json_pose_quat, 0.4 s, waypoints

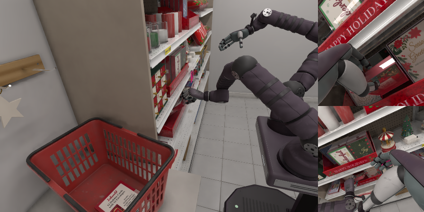R 370 -422 441, 30 76 -57, 90 -42 -9, 114, tips 15 -24 137, 21 109 141, 4 109 141, -13 110 136, -28 111 118. L 630 -214 139, 76 0 -65, -65 -1 -76, 7, tips 15 -25 139, 14 -59 140, 7 -35 71, -9 -34 62, -22 -33 56. Camera 391 808 694, 33 -81 -49, -94 -33 -8
{"right": {"position": [0.370, -0.422, 0.441], "rotation": [0.281, -0.759, -0.459, -0.368], "gripper": 0.114, "thumb": [0.015, -0.024, 0.137], "index": [0.021, 0.109, 0.141], "middle": [0.004, 0.109, 0.141], "ring": [-0.013, 0.110, 0.136], "little": [-0.028, 0.111, 0.118]}, "left": {"position": [0.630, -0.214, 0.139], "rotation": [0.295, -0.644, 0.641, -0.297], "gripper": 0.007, "thumb": [0.015, -0.025, 0.139], "index": [0.014, -0.059, 0.140], "middle": [0.007, -0.035, 0.071], "ring": [-0.009, -0.034, 0.062], "little": [-0.022, -0.033, 0.056]}}

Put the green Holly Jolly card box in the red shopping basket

{"right": {"rotation": [0.281, -0.758, -0.459, -0.368]}, "left": {"position": [0.554, -0.214, 0.196], "rotation": [0.319, -0.633, 0.630, -0.317], "gripper": 0.000, "thumb": [0.019, -0.062, 0.125], "index": [0.020, -0.026, 0.122], "middle": [0.007, -0.036, 0.068], "ring": [-0.009, -0.035, 0.059], "little": [-0.022, -0.034, 0.052]}}
